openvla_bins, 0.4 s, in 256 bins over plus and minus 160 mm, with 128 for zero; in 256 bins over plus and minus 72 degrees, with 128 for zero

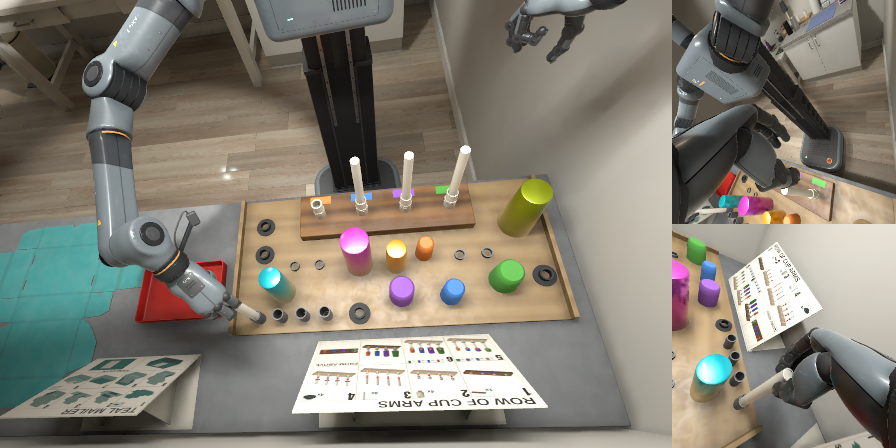R -229 162 760, 15 43 89, 70 59 -40, 12, tips 17 32 123, 25 61 125, 6 60 124, -13 40 60. L 354 -311 628, 14 44 89, 70 59 -40, 42, tips 17 -17 124, 26 -76 125, 6 -76 125, -13 -41 67. Base. Camera 948, -14 -43 -89

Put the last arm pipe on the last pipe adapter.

120 94 65 127 124 118 0 129 128 128 128 128 128 128 128 128 128 129 126 128 128 128 128 128 128 113 128 128 128 128 128 128 128 128 128 128 128 128 128 128 128
